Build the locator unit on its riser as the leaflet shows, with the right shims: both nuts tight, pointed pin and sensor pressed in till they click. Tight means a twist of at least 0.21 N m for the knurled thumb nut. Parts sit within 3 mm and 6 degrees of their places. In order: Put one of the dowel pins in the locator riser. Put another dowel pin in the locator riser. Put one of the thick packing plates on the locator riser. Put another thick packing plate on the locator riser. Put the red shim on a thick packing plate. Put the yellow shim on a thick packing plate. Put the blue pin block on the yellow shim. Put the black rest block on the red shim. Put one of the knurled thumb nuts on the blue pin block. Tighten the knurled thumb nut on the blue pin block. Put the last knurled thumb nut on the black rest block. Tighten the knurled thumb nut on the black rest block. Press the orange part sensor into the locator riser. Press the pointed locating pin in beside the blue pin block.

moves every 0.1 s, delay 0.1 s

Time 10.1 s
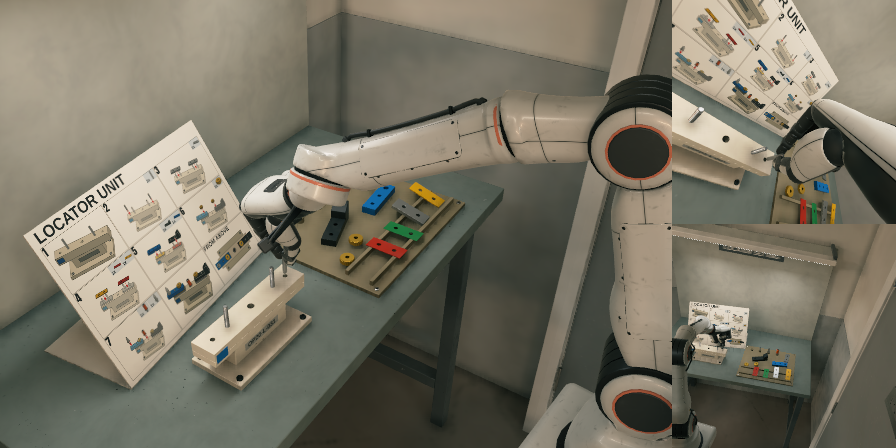C536 R475692491515596524428494569000t522553676i524576678m509565589r485561579l469560572e580592416

hold
R501499500
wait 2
R501500499
R501501499
R501502499
R501503500
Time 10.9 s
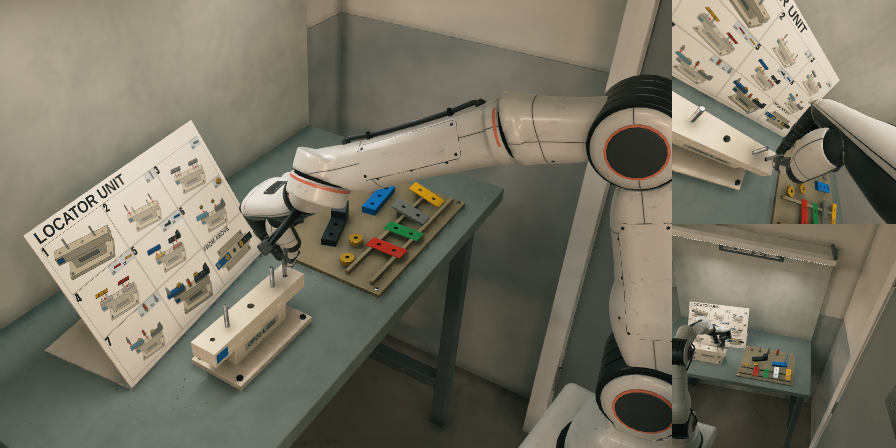C536 R475692490515596524428494569000t522553676i524576678m509565589r485561579l469560572e580592416

R501503500
R502503500
hold
hold
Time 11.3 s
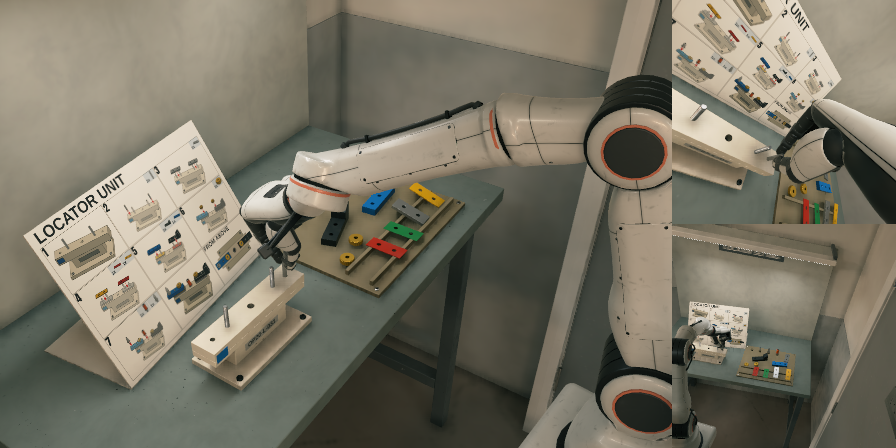C536 R475694490515596524428494569000t522553676i524576678m509565589r485561579l469560572e579592416

R501499500
hold
R501500500
R501503500
R501507500
R501507500
